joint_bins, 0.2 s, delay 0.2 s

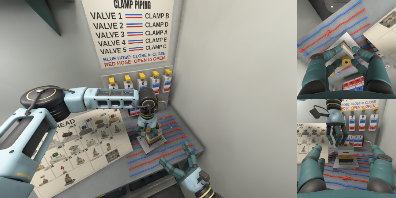R joints -38 37 -22 135 9 9 93, 357 -65 1011, 77 64 7, 64 -77 0, 112, tips 19 -66 131, 19 66 131, -19 66 131, -19 -66 131. L joints 94 30 -97 103 -88 84 162, 438 67 1008, 0 1 -100, 2 100 1, 23, tips 19 20 131, 19 -19 131, -19 -21 131, -19 20 131. Torso joints 758. Base. Camera 137 13 1470, 77 12 -62, 16 -99 0

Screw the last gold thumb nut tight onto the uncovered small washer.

128 128 128 128 128 128 128 255 128 128 128 128 128 128 128 128 128 128 128 128 128 128 128 128 128 128 128 22 128 126 128 128 130 128 128 125 128 128 132 128 128 128 128 128
